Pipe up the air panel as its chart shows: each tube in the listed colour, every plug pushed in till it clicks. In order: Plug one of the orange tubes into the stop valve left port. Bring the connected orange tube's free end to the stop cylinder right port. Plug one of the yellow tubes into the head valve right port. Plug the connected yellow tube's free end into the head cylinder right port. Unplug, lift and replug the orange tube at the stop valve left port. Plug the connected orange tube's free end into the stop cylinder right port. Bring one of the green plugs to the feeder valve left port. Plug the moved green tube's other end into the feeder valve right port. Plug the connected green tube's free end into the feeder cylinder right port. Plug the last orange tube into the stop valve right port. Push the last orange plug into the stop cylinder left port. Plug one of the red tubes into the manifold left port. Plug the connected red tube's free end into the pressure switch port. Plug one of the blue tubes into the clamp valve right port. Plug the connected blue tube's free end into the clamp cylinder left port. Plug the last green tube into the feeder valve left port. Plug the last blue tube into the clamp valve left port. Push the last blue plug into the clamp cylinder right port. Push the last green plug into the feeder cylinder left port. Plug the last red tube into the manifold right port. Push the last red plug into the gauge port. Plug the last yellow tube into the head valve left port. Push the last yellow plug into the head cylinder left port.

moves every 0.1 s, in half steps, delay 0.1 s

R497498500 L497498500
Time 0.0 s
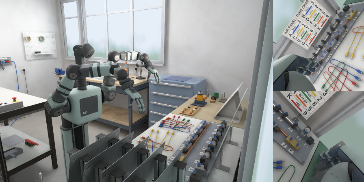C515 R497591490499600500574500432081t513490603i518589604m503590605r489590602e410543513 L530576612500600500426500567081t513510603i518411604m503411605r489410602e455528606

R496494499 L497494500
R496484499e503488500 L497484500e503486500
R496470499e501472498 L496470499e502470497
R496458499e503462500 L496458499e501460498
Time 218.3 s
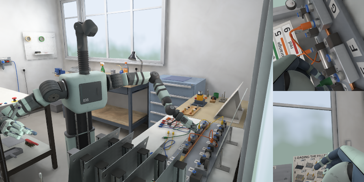C515 R405581405591541502522454414017t513519605i513560605m505537562r492534555e318601477 L594641532578559520474501597005t514473605i514448606m506462552r492463546e530567599

L499498502t499505500i499495499m500501504r500501504
Li499497499m500501505r500503505
Lt499501500m500500505r500501505
Lt499500500i499500500m500500505r500501504
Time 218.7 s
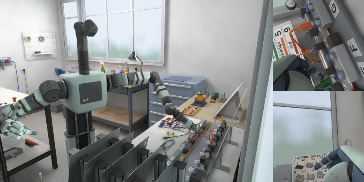C515 R405581405591541502522454414017t513519605i513560605m505537562r492534555e318601477 L594641532578559520474501597011t514477605i514443605m506463555r492465550e530567599

Lm500500505r500501504
Lm500501503
Li500501500m499500502
Lr500500501
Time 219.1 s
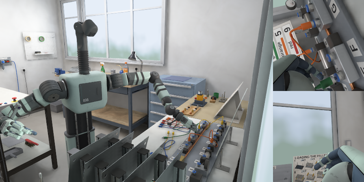C515 R405581405591541502522454414017t513519605i513560605m505537562r492534555e318601477 L594641532578559520474501597012t513477605i513443605m506463561r492466555e530567599

hold
Lm500500501
hold
L500498500
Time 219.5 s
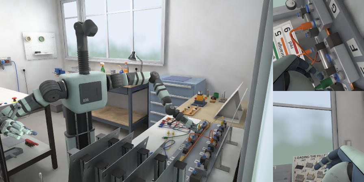C515 R405581405591541502522454414017t513519605i513560605m505537562r492534555e318601477 L594641532578559520474501597011t513477605i513444605m505463562r492466555e530567599

hold
hold
L498498499
hold
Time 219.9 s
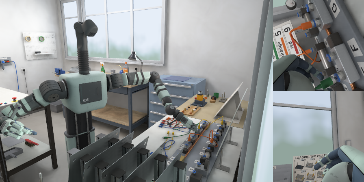C515 R405581405591541502522454414017t513519605i513560605m505537562r492534555e318601477 L594641532578559520474501597011t513477605i513444605m505463562r492466555e530567599

hold
hold
hold
hold
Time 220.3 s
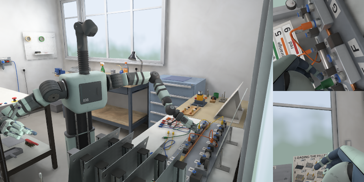C515 R405581405591541502522454414017t513519605i513560605m505537562r492534555e318601477 L594641531578559520474501597011t513477605i513444605m505463562r492466555e530567599

Lt500498500i500501500
Lt500495500i500504500
Lt500495500i500505500
Lt500495500i500505500
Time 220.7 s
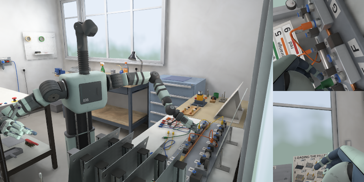C515 R405581405591541502522454414017t513519605i513560605m505537562r492534555e318601477 L594641531578559520474501597009t513476605i513445605m505463562r492466555e530567599

Lt500495500i500505500
Lt500499500
Lt500495498i501505498
Lt501490496i502509496m500500497r500500498
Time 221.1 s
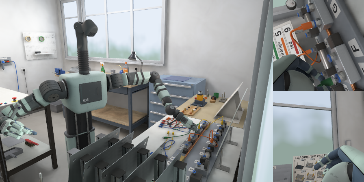C515 R405581405591541502522454414017t513519605i513560605m505537562r492534555e318601477 L594641531578559520474501597004t513472605i513449606m505463562r492466555e530567599

Lt501486495i502512495
Lr500500497
Lt501488496m500500497
Lr500500498
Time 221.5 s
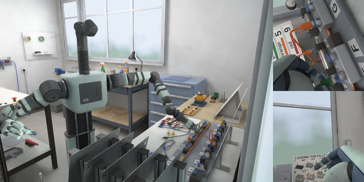C515 R405581405591541502522454414017t513519605i513560605m505537562r492534555e318601477 L594641531578559520474501597002t513471604i513450605m505463560r492466553e530567599

Lm500500497r500500498
hold
Lm500500497r500500498
hold
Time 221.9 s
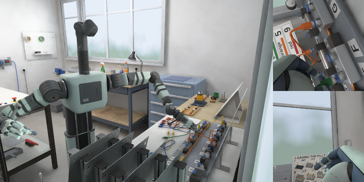C515 R405581405591541502522454414017t513519605i513560605m505537562r492534555e318601477 L594641531578559520474501597002t513471604i513450605m505463557r492466551e530567599

Lm500500498r500500498
Lm500500498r500499498
hold
hold
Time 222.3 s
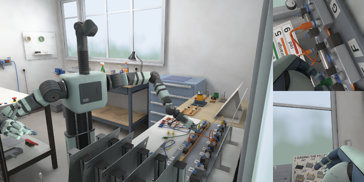C515 R405581405591541502522454414017t513519605i513560605m505537562r492534555e318601477 L594641531578559520474501597002t513471604i513450605m505463554r492466549e530567599

Lt501493498i501507498
Lt500499500i500501500m500500501
Lt500501500i500499500
hold
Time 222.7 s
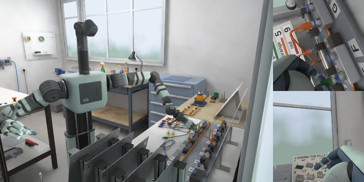C515 R405581405591541502522454414017t513519605i513560605m505537562r492534555e318601477 L594641531578559520474501597003t513472604i513449605m505463553r492465548e530567599

Lt500501500i500499500
hold
Lt500503500i500497500
Li500498500
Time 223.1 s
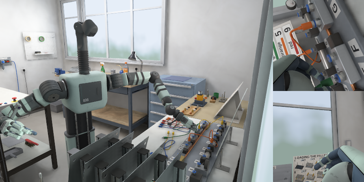C515 R405581405591541502522454414017t513519605i513560605m505537562r492534555e318601477 L594641531578559520474501597005t512473604i513448605m505463554r492465548e530567599

Lm500500501r500501502
Lm500499503r500501504
Lt500501500i499499500m500500504r500501505
Lm500500503r500500505
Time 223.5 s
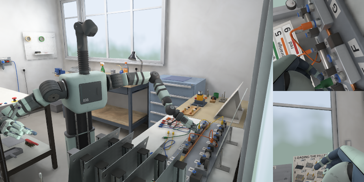C515 R405581405591541502522454414017t513519605i513560605m505537562r492534555e318601477 L594641531578559520474501597009t512476604i513446605m505463556r492466551e530567599

L500500503m500500502
L503500502m500500502r500500502
L503498502r500500501
Lm500500502
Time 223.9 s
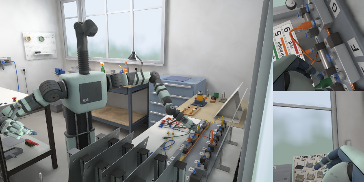C515 R405581405591541502522454414017t513519605i513560605m505537562r492534555e318601477 L594641531578559520474501597010t512476604i512445605m505463558r492466555e530567599

Lm500500502
hold
Lm500500502
hold
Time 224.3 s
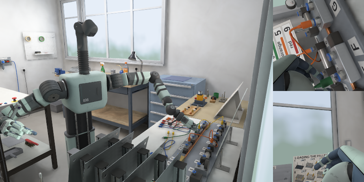C515 R405581405591541502522454414017t513519605i513560605m505537562r492534555e318601477 L594641532578559520474501597010t512476604i512445605m505463561r492466555e530567599

hold
Lt500499500i500502500
Lt500495500i500505500
hold
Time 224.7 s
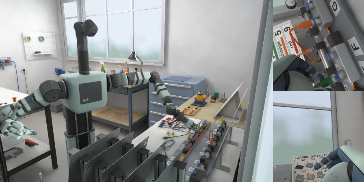C515 R405581405591541502522454414017t513519605i513560605m505537562r492534555e318601477 L594641532578559520474501597010t512476604i512445605m506463562r492466555e530567599

Lt500495500i500506500
Lt500495500i501506500
Lt501498499i501503499
Lt501493498i501507497m500500499r500500499
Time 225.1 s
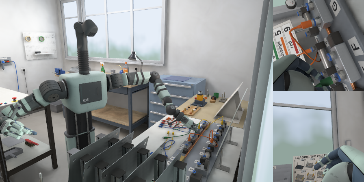C515 R405581405591541502522454414017t513519605i513560605m505537562r492534555e318601477 L594641532578559520474501597003t512472605i513449606m506463562r492466555e530567599

Lt502489496i502511495m500500497r500500497
Lt501489496
Lt501488496i502511496m500500497
Lm500500497r500500498
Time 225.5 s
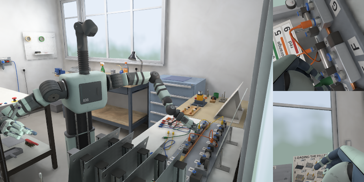C515 R405581405591541502522454414017t513519605i513560605m505537562r492534555e318601477 L595641532578559520474501597002t513471604i513451605m506463559r492466552e530567599

Lr500500498
Li502512496m500500497r500500498
Lt501488496r500500498
Lm500500498r500500498
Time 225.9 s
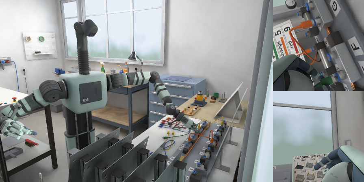C515 R405581405591541502522454414017t513519605i513560605m505537562r492534555e318601477 L594641532578559520474501597002t513471604i514451605m506463556r492466550e530567599

Lm500500498r500499498
hold
hold
Lm500499498r500499499
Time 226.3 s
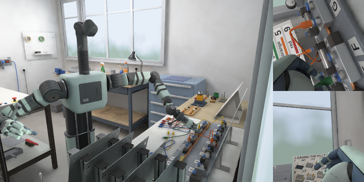C515 R405581405591541502522454414017t513519605i513560605m505537562r492534555e318601477 L594641532578559520474501597001t513471604i514451605m506463554r492466548e530567599

hold
Lt501491497i501508497m500500499
Lt500498499i500503499m500501501
Lt500501500i500499500r500501501
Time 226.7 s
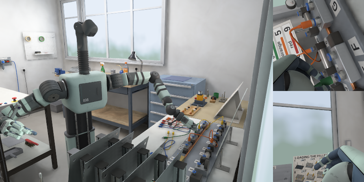C515 R405581405591541502522454414017t513519605i513560605m505537562r492534555e318601477 L594641532578559520474501597002t513471604i514450605m506462553r492465547e530567599

hold
Lt500501500i500499500
Li500499500
Lt500503500i500497500
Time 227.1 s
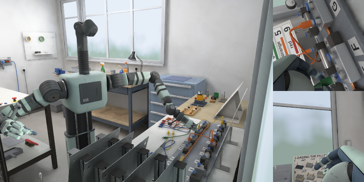C515 R405581405591541502522454414017t513519605i513560605m505537562r492534555e318601477 L594641532578559520474501597004t512473604i513449605m506463554r492466548e530567599

Lt500503500
Li500497500m500500502r500500501
Lm500500505r500501504
Lt500501500i499499500m500501506r500501505
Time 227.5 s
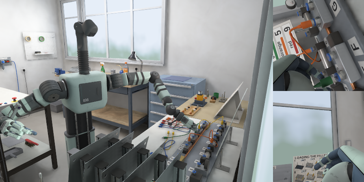C515 R405581405591541502522454414017t513519605i513560605m505537562r492534555e318601477 L594641532578559520474501597008t512476604i513446605m506463554r492466548e530567599

Lm500500503r500501505
Lm500500502r500500503
L497500500m500500502r500500502
Lm499501503
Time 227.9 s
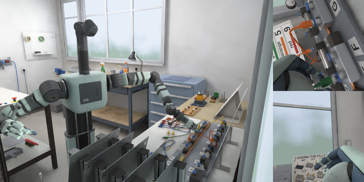C515 R405581405591541502522454414017t513519605i513560605m505537562r492534555e318601477 L594641532578559520474501597009t512476604i513445605m506463559r492467554e530567599

L496498502m499500502
Lm500500502
Lm500499501
hold
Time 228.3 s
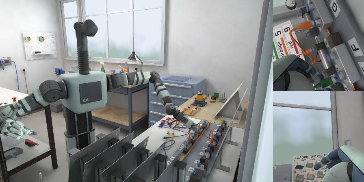C515 R405581405591541502522454414017t513519605i513560605m505537562r492534555e318601477 L594641532578559520474501597009t512476604i513445605m505464562r492467555e530567599

hold
hold
hold
Li500502500
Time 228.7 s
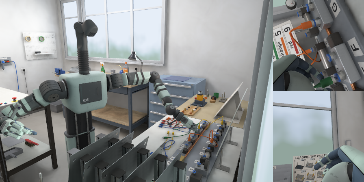C515 R405581405591541502522454414017t513519605i513560605m505537562r492534555e318601477 L594641532578559520474501597010t512476604i513445605m505463562r492467555e530567599

Lt500496500i500505500
hold
Li501506500
Lt500496500i501506500
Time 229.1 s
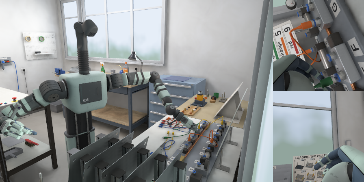C515 R405581405591541502522454414017t513519605i513560605m505537562r492534555e318601477 L594641532578559520474501597005t512474604i513448606m505463562r492467555e530567599

Lt501500500i500502499
Lt501496499i501506498m500500499
L499500502t501491497i501510496m500500497r500499498
Lt501487496i502512496r500500497
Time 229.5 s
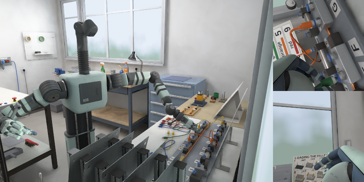C515 R405581405591541502522454414017t513519605i513560605m505537562r492534555e318601477 L594641531578559520474501597004t513474604i513451606m505463562r492467555e530567599

Lm500500497
Lt501487496i502512496m500500497r500500498
Lt501488496r500500498
Lm500500497r500500498
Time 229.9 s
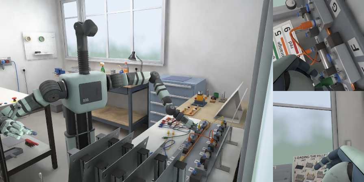C515 R405581405591541502522454414017t513519605i513560605m505537562r492534555e318601477 L594641531578559520474501597002t513472604i513452605m505463559r492466552e530567599

Li502512495r500500498
hold
Lm500500498r500499498
hold
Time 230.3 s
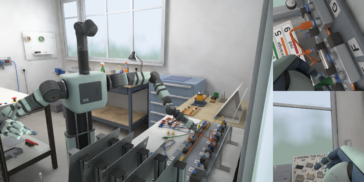C515 R405581405591541502522454414017t513519605i513560605m505537562r492534555e318601477 L594641531578559520474501597002t512472604i513452605m505463556r492466550e530567599

hold
Lm500499498r500499499
hold
hold
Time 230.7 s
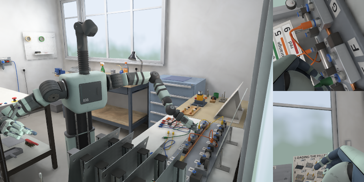C515 R405581405591541502522454414017t513519605i513560605m505537562r492534555e318601477 L594641531578559520474501597002t512472604i513451605m505463554r492465548e530567599

hold
Lr500499499
hold
L499500502498500499500t503481493i504519492
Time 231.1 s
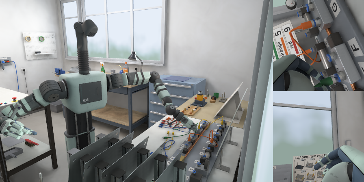C515 R405581405591541502522454414017t513519605i513560605m505537562r492534555e318601477 L594641531578559520474501597002t512472604i513451605m505462553r492464547e530567599

L499504504497500500500t504474488i506526486
L500506507496500499500t504473487i506527486
L500508507496500499500
L500508507
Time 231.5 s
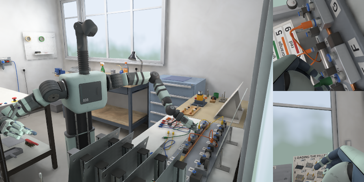C515 R405581405591541502522454414017t513519605i513560605m505537562r492534555e318601477 L594641532579559519474503597001t512470603i513452605m505462553r492464547e530567599

L500508507t505475488i506528485
hold
hold
Lt505481490
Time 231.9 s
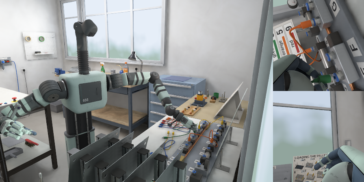C515 R405581405591541502522454414017t513519605i513560605m505537562r492534555e318601477 L594641532579559518474504597000t511463601i514458603m505462552r492464547e530568599

hold
Lt505481491
L498504503t505482491
L499500502t505489495i503514492m500500502r500501502
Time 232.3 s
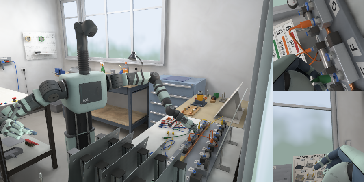C515 R405581405591541502522454414017t513519605i513560605m505537562r492534555e318601477 L594642532579559518474504597000t510463601i514458603m505462552r492464547e530568599

L499496502t503503501i500499499m500501506r500501504
L499496502t503513503i499489502m500503507r500503506
L499496502t502513503i498488502m500501506r500502506
L499492502i499490502m500500504r500501505
